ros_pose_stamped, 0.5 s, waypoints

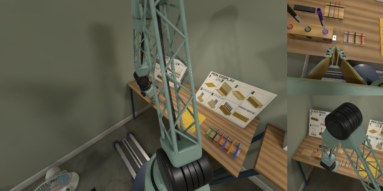R 484 -320 39, 0 -42 -91, -100 0 0, 3. Camera 45 157 684, 58 -47 -67, -63 -78 0
pose: {position: {x: 0.4838, y: -0.3205, z: 0.0387}, orientation: {x: 0.690, y: -0.691, z: 0.152, w: 0.153}}
gripper: {position: 0.0032}

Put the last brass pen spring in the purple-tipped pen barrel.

pose: {position: {x: 0.4993, y: -0.3469, z: 0.1644}, orientation: {x: 0.690, y: -0.691, z: 0.152, w: 0.153}}
gripper: {position: 0.0000}
